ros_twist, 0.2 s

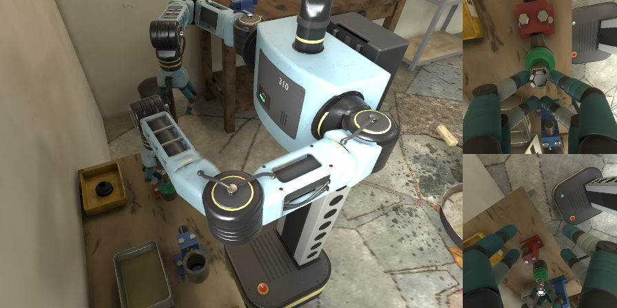R 309 -238 226, 0 1 -100, -87 50 1, 56, tips 19 -36 131, 19 36 131, -19 37 131, -19 -36 131. L 414 -38 155, 0 0 -100, -99 16 0, 19, tips 19 18 131, 19 -18 131, -19 -8 128, -19 7 128. Base. Camera 457 494 778, -28 -63 -72, -91 41 0

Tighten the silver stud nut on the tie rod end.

right_twist: {linear: {x: 0.000, y: 0.000, z: 0.000}, angular: {x: 0.00, y: 0.00, z: 0.00}}
right_gripper: {position: 0.056}
right_thumb: {thumb_x: 0.000, thumb_y: 0.000, thumb_z: 0.000}
right_index: {index_x: 0.000, index_y: 0.000, index_z: 0.000}
right_middle: {middle_x: 0.000, middle_y: 0.000, middle_z: 0.000}
right_ring: {ring_x: 0.000, ring_y: 0.000, ring_z: 0.000}
left_twist: {linear: {x: 0.019, y: -0.010, z: -0.001}, angular: {x: 0.00, y: 0.00, z: -1.09}}
left_gripper: {position: 0.005}
left_thumb: {thumb_x: 0.000, thumb_y: 0.000, thumb_z: 0.000}
left_index: {index_x: 0.005, index_y: -0.007, index_z: 0.003}
left_middle: {middle_x: 0.000, middle_y: -0.007, middle_z: 0.008}
left_ring: {ring_x: 0.000, ring_y: 0.000, ring_z: 0.000}
cmd_vel: {linear: {x: 0.000, y: 0.000}, angular: {z: 0.00}}
